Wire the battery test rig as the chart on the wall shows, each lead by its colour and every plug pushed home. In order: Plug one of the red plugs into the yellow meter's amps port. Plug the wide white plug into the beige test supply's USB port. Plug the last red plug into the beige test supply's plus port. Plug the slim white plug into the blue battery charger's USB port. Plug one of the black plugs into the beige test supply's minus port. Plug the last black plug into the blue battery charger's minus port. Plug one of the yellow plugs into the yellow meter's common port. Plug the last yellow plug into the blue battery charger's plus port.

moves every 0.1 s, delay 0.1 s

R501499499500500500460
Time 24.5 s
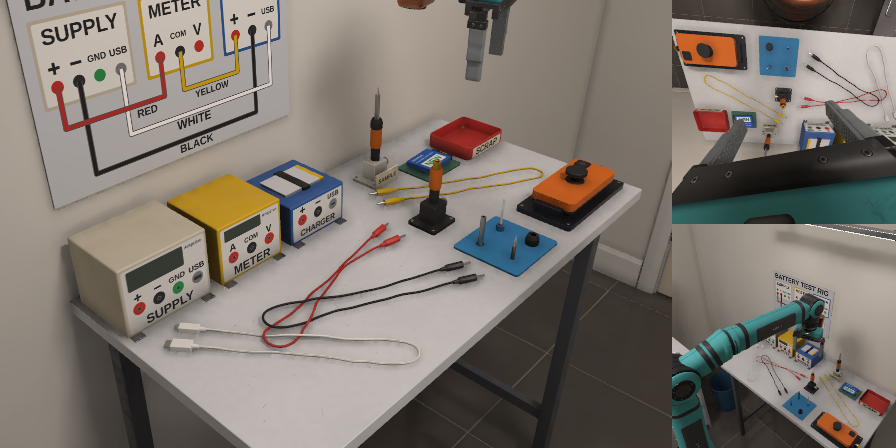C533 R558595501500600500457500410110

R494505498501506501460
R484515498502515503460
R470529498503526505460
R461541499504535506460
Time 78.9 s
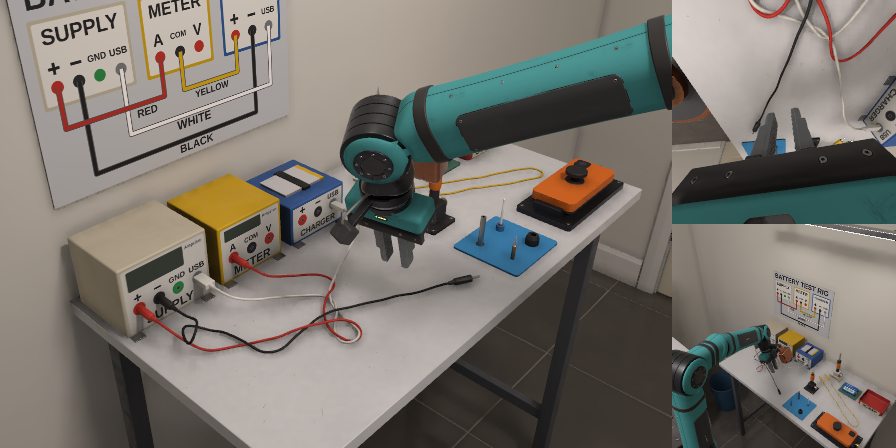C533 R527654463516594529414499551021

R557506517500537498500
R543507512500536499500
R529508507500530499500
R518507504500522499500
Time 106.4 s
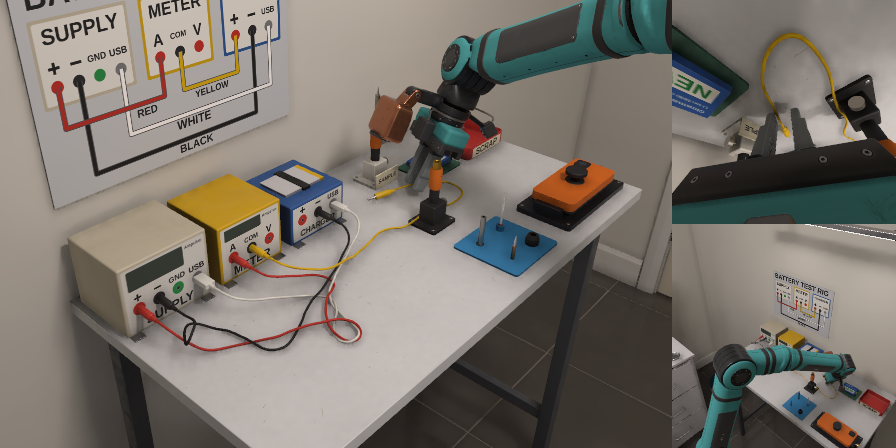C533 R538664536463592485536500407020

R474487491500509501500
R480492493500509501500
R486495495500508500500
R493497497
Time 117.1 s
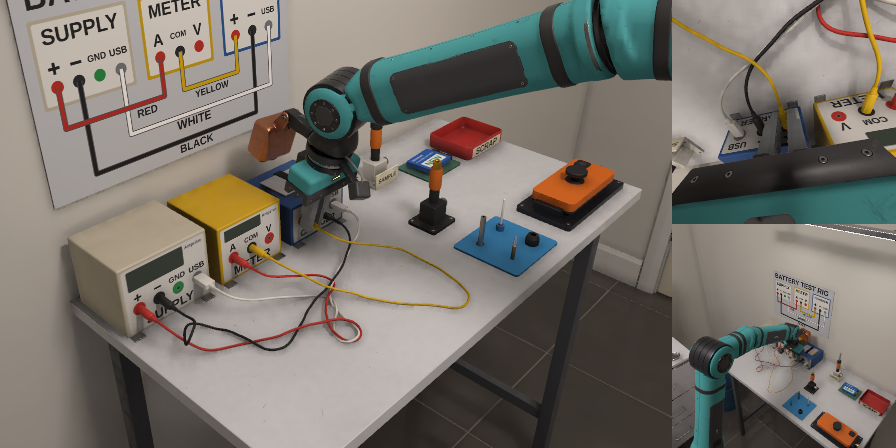C533 R494659494480596518432500426018

hold
R501494498501500500500
R502488497
R505476493501500501500
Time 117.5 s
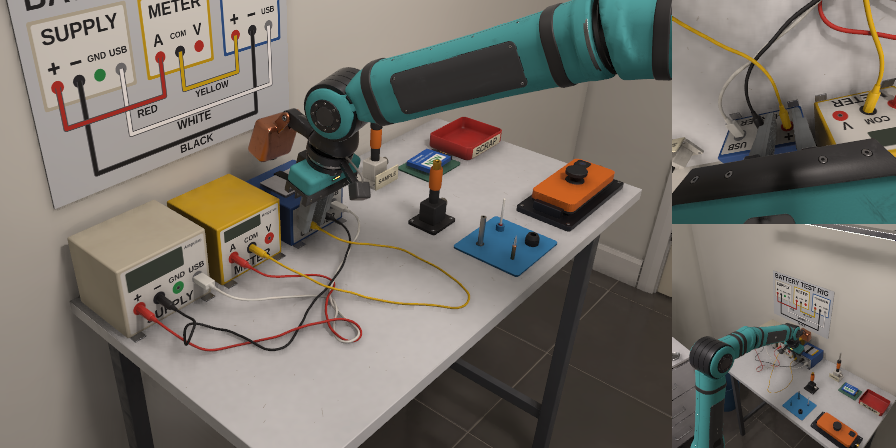C533 R494660495479596518432499426023

R509464487502500503500
R512457479504500505500
R513457471505500505500
R513461467505500505500
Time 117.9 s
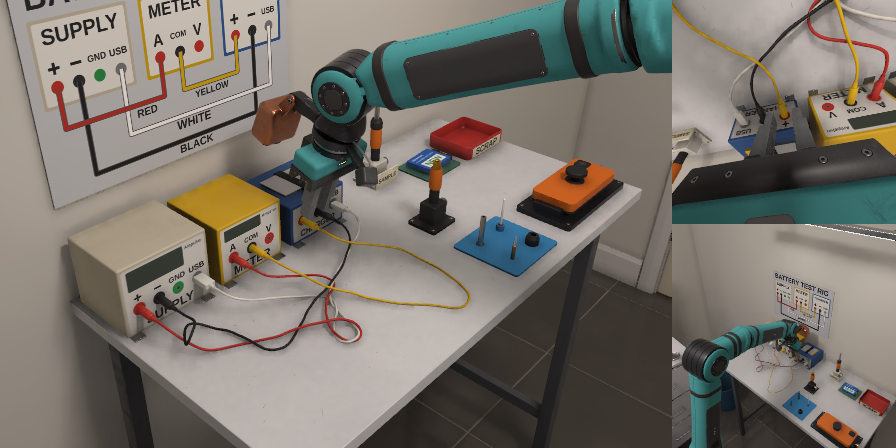C533 R496649491477595521432500426023

R511463465504500505500
R510464464504500505500
R510463462504500505500
R509467465504500505500
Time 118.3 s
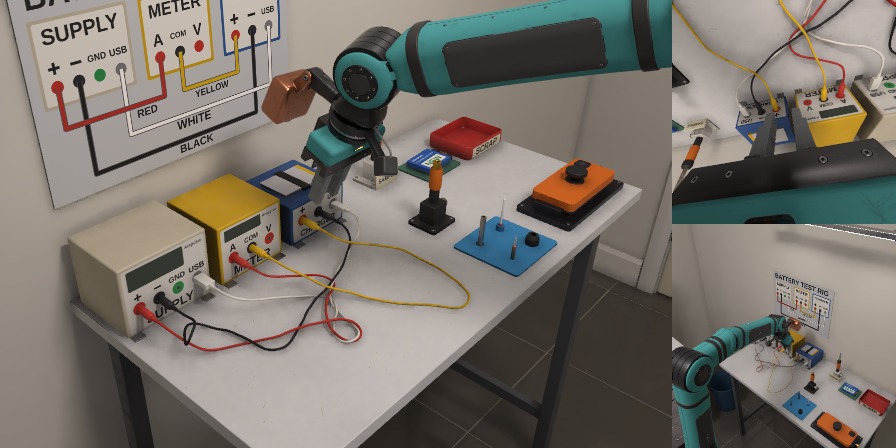C533 R500636479471592526432500426023

R507472472504500505500
R505481481503500505500
R503488488502500503500
R502494493
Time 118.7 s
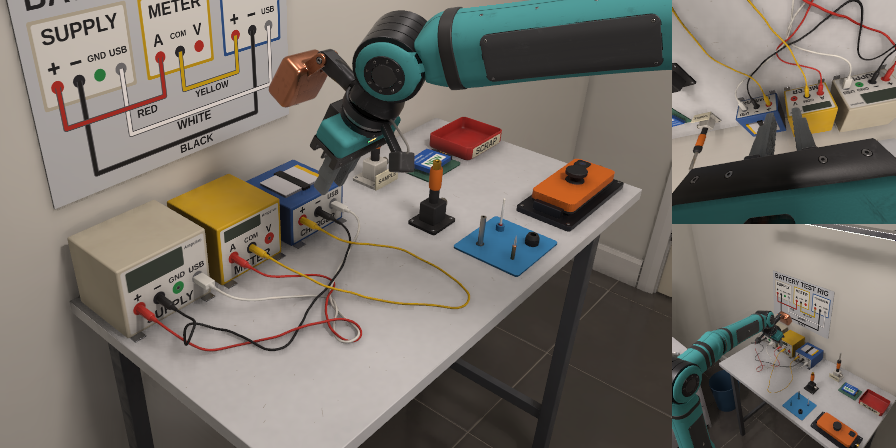C533 R502626469466589531432500426023

R501496496
hold
hold
R501499500
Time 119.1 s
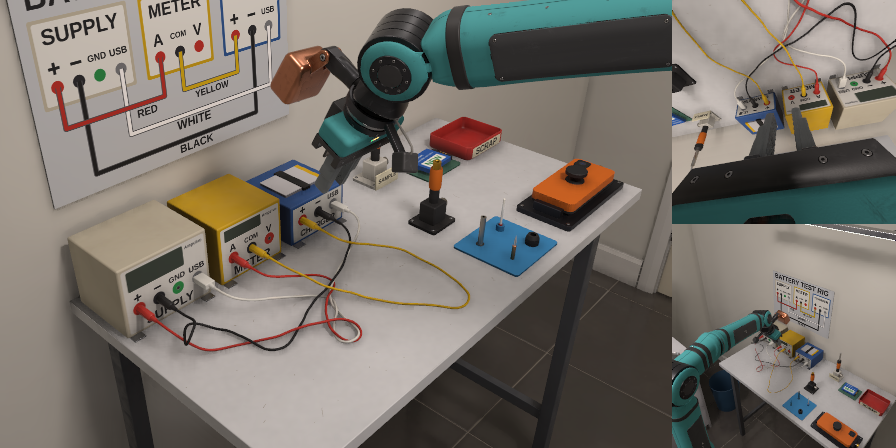C533 R502625467465588532432500426023

hold
hold
hold
hold
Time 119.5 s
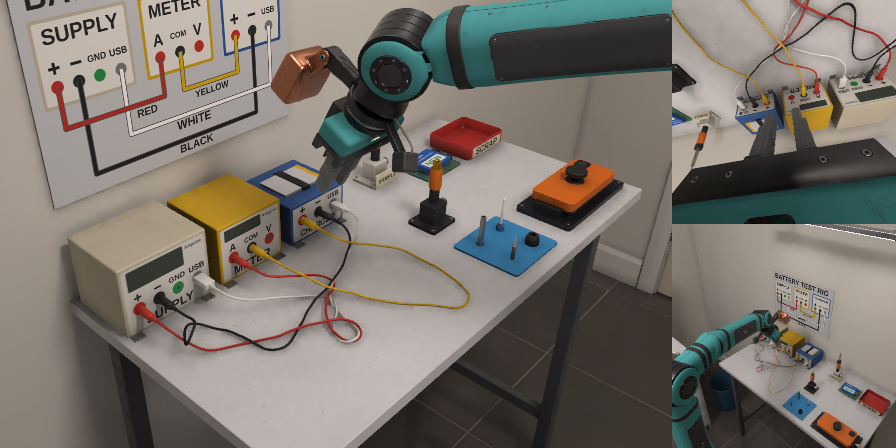C533 R502625467465588532432500426023

hold
hold
hold
hold
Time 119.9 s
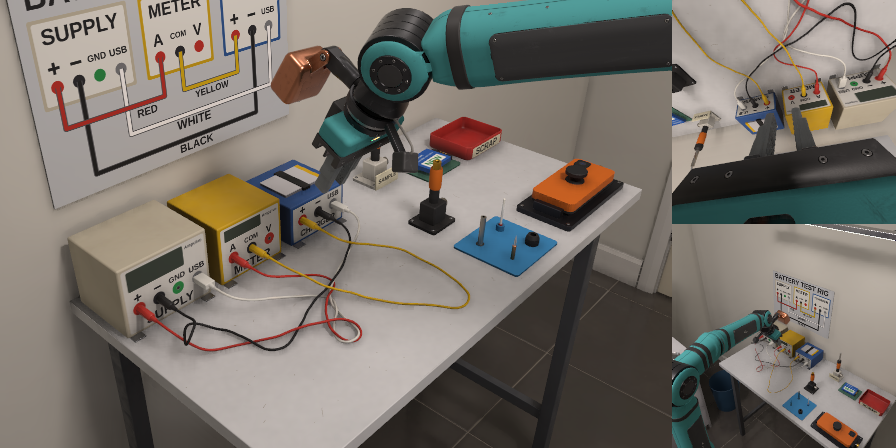C533 R502625467465588532432500426023

done
